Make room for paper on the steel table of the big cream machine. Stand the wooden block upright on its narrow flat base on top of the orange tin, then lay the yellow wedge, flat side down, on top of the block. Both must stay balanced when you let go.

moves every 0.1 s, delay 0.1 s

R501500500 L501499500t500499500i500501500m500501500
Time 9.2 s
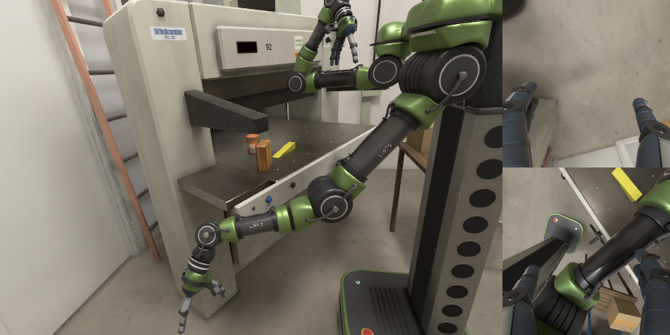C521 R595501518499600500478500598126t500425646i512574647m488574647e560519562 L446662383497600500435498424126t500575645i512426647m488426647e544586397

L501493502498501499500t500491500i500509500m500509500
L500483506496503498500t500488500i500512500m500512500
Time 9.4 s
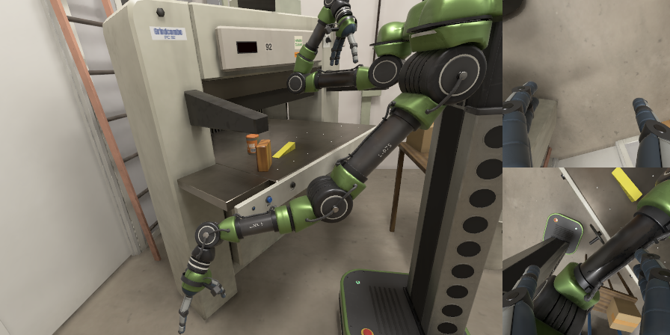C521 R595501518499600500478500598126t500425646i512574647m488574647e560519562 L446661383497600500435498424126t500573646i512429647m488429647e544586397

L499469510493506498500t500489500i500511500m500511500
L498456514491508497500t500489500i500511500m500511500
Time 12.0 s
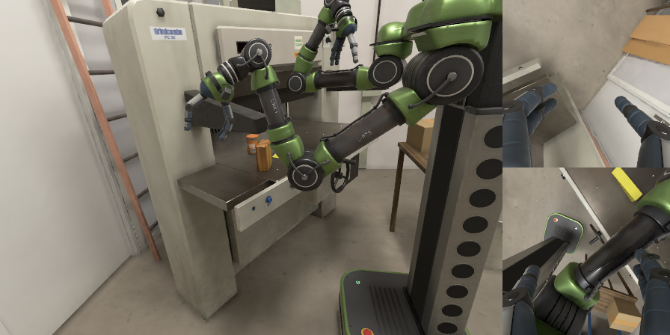C521 R595501519499600500478500598126t500425646i512574647m488574647e560519562 L466534421455589497415457470080t500549646i512452647m488452647e533572419

hold
L502497501
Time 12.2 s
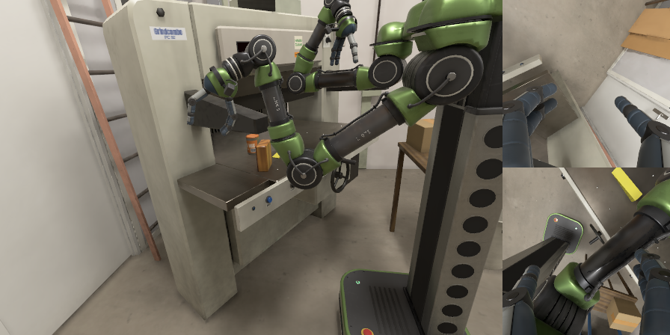C521 R595501519499600500478500598126t500425646i512574647m488574647e560519562 L466532422454589499415456471080t500549646i512452647m488452647e533572419

hold
hold
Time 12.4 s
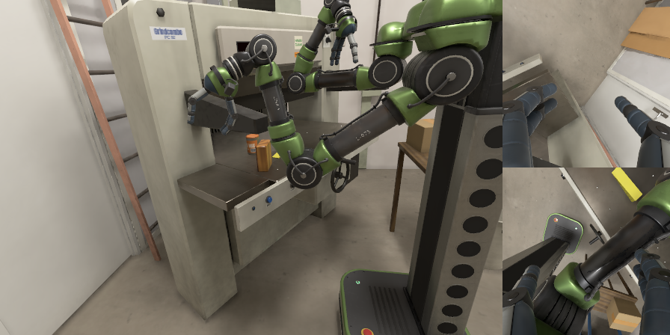C521 R595501518499600500478500598126t500425646i512574647m488574647e560519562 L466532422454589499415456471080t500549646i512452647m488452647e533572420

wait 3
L502499498
hold
hold
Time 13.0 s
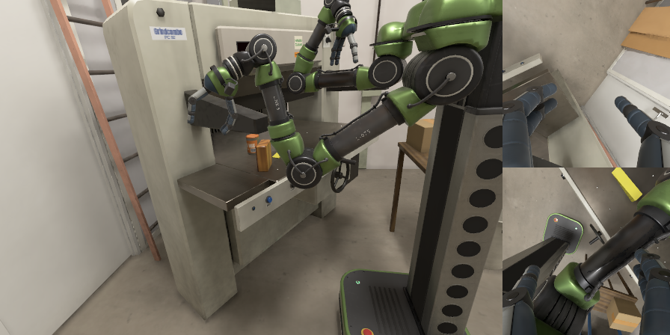C521 R595501518499600500478500598126t500425646i512574647m488574647e560519562 L467532422454589499415456471080t500549646i512452647m488452647e533572420

hold
L502499500
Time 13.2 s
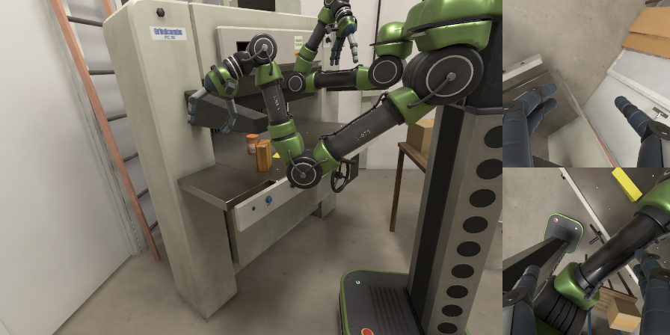C521 R595501518499600500478500598126t500425646i512574647m488574647e560519562 L467532422454589499415456471080t500549646i512452647m488452647e533572420

L505494506501502501500
L511487514502504503500
L518479526504507506500
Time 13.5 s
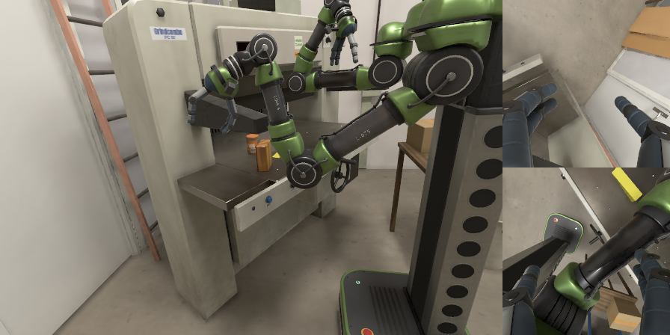C521 R595501518499600500478500598126t500425646i512574647m488574647e560519562 L467531423454589500415456471080t500549646i512452647m488452647e533571420

L525474536506509508500
L532470546508512509500
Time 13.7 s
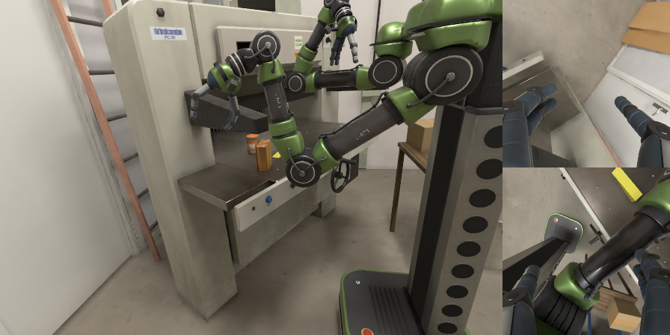C521 R595501518499600500478500598126t500425646i512574647m488574647e560519562 L470528427451587503415454473080t500549646i512452647m488452647e533570423

L537469553509514509500
L541472558510516509500
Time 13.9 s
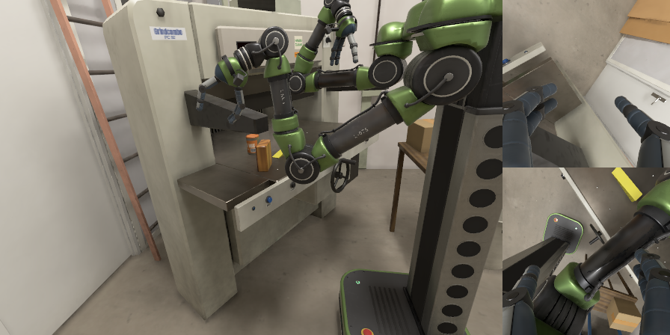C521 R595501518499600500478500598126t500425646i512574647m488574647e560519562 L475523434447584510416451477080t500549646i512452647m488452647e534569428

L543476561510517508500
L544481563511517506500
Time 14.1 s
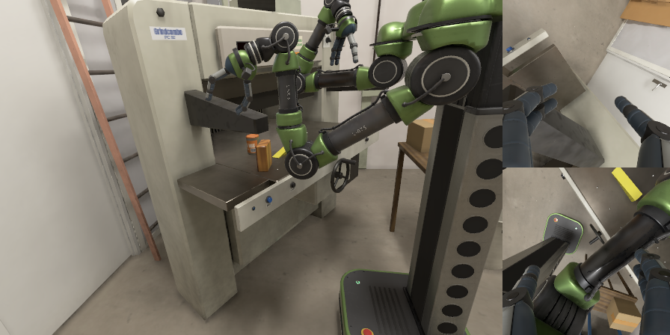C521 R595501519499600500478500598126t500425646i512574647m488574647e560519562 L481519444445581519417448481080t500549646i512452647m488452647e536568433

L545486564511518504500
L545492564511518502500
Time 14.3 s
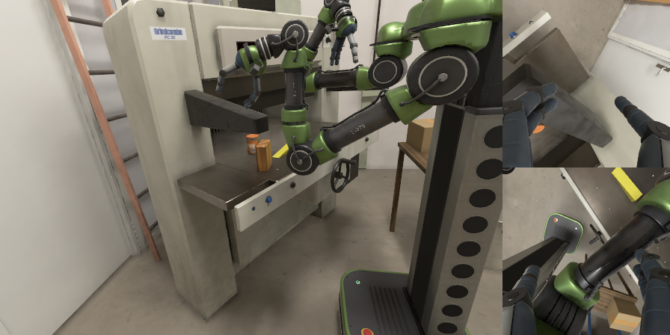C521 R595501519499600500478500598126t500425646i512574647m488574647e559519562 L489516454444578529417446486080t500549646i512452647m488452647e539568439

L545497564511518500500
L544503564510517497500
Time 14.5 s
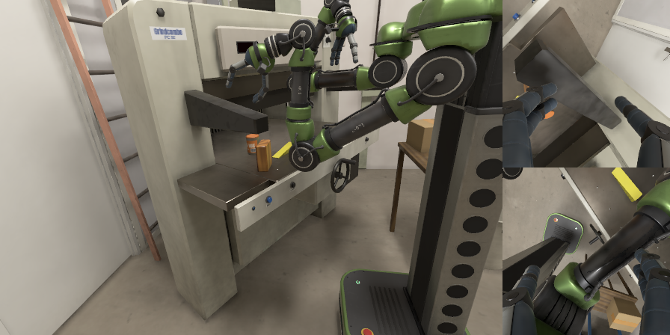C521 R595501519499600500478500598126t500425646i512574647m488574647e559519562 L496515464447575539417446491080t500549646i512452647m488452647e543568444

L542508564508517495500
L539516564506516493500
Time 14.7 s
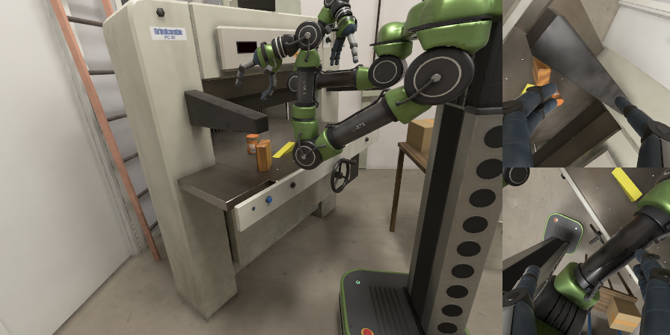C521 R595501519499600500478500598126t500425646i512574647m488574647e559519562 L503515474452574547415447495080t500549646i512452647m488452647e548569448

L536525564504516492500
L529536561501515490500
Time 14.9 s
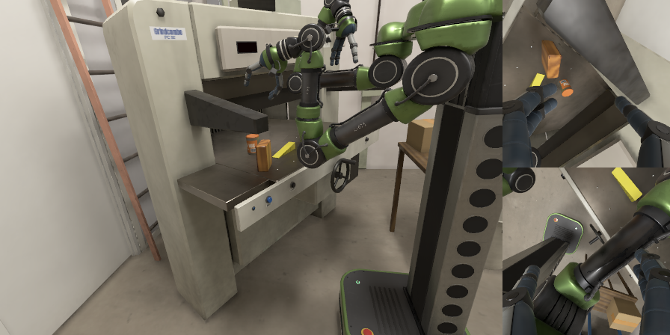C521 R595501519499600500478500598126t500425646i512574647m488574647e559519562 L510518484459574553413451502080t500549646i512452647m488452647e553571452

L521546557498513489500
L510556549495511488500
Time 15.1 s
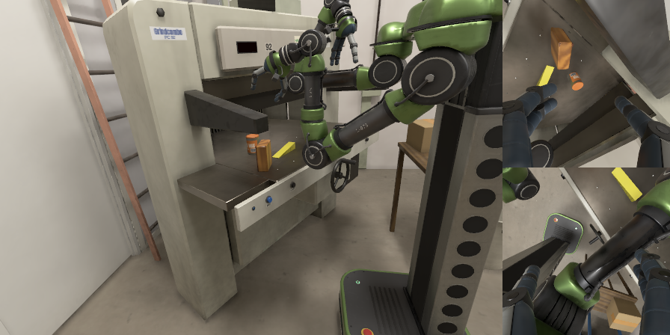C521 R595501519499600500478500598126t500425646i512574647m488574647e559519562 L515523494467576556411455509080t500549646i512452647m488452647e558575452

L500564541493509488500
L490570530491506488500
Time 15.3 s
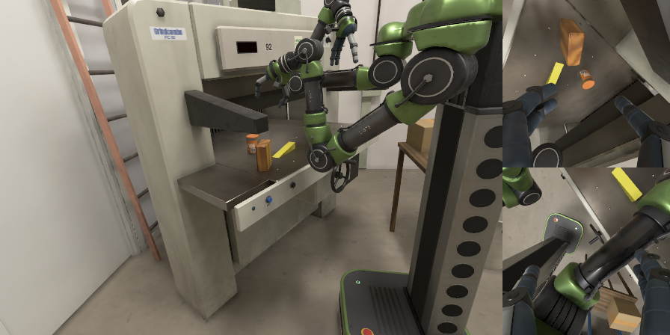C521 R595501519499600500478500598126t500425646i512574647m488574647e559519562 L517532502475580555409462515080t500549646i512452647m488452647e561579451

L483572520491505488500
L480567510491503490500
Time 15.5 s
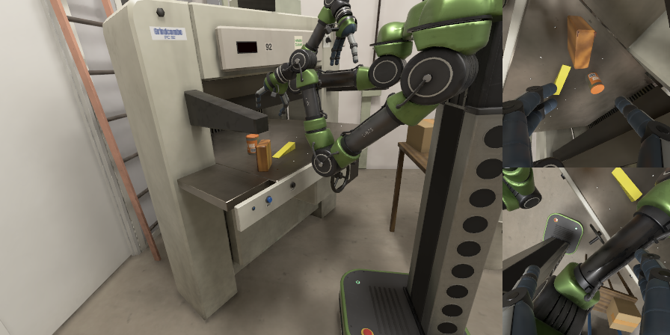C521 R595501519499600500478500598126t500425646i512574647m488574647e559519562 L515543507482584551407468520080t500549646i512452647m488452647e563582448

L480559502492502491500
L483547498494501493500
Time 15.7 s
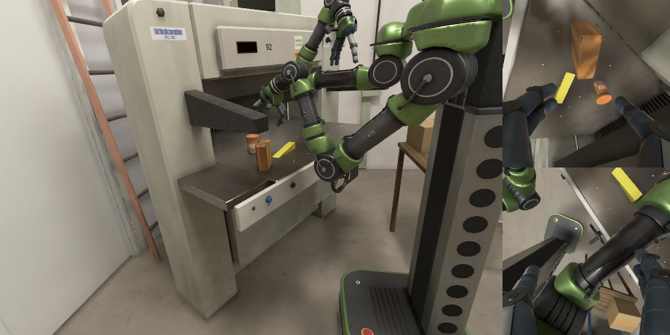C521 R595501519499600500478500598126t500425646i512574647m488574647e559519562 L512554509488588547406475523080t500549646i512452647m488452647e564585445

L486535496496500495500
L492522497
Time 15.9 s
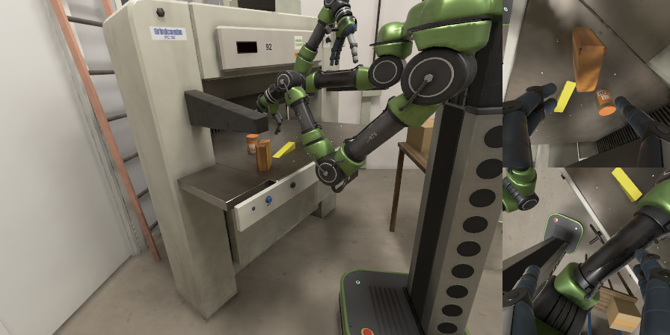C521 R595501519499600500478500598126t500425646i512574647m488574647e559519562 L509562509492590544405479525080t500549646i512452647m488452647e564586443

L496511497
L499504498499500500500
